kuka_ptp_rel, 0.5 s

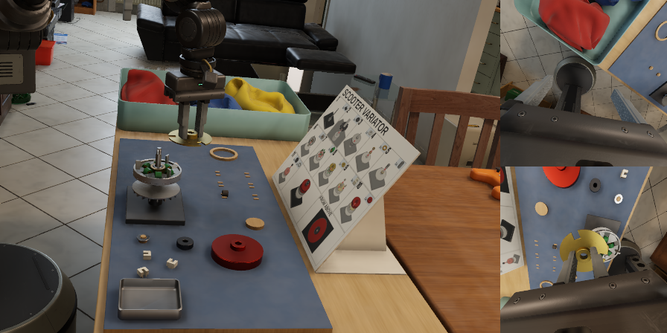R joints 1 126 -15 110 -63 29 19, 335 -602 201, 1 0 -100, -100 -5 -1, 26. L joints 150 -3 -113 102 -47 53 -156, 386 -28 324, 0 0 -100, 0 -100 0, 110. Torso joints 597. Base. Camera -190 -1580 623, 52 75 -40, 85 -52 13

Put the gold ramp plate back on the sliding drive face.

R: PTP_REL {A1 11.40, A2 -0.14, A3 -5.31, A4 12.43, A5 -1.42, A6 -3.12, A7 6.93}
R: GRIP(21.5)
L: PTP_REL {A1 -0.04, A2 -0.10, A3 -0.07, A4 -0.15, A5 0.00, A6 0.06, A7 -0.08}
